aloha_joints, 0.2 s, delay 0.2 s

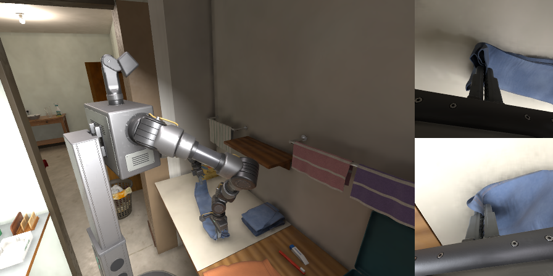R joints 57 42 -122 97 -32 -27 -29, 342 -300 31, 2 8 -100, 27 96 9, 4. L joints 33 2 -28 58 -61 -67 64, 553 80 93, 12 -12 -98, -36 -93 7, 4. Torso joints 932. Base. Camera -247 -925 874, 62 71 -33, 74 -67 -5
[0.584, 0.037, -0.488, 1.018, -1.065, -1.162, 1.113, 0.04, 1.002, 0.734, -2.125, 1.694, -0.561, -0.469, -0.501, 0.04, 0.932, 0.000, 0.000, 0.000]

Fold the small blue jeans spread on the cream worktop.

[0.564, -0.003, -0.491, 1.065, -1.072, -1.215, 1.162, 0.00, 1.002, 0.735, -2.125, 1.693, -0.559, -0.468, -0.503, 0.00, 0.932, 0.000, 0.000, 0.000]
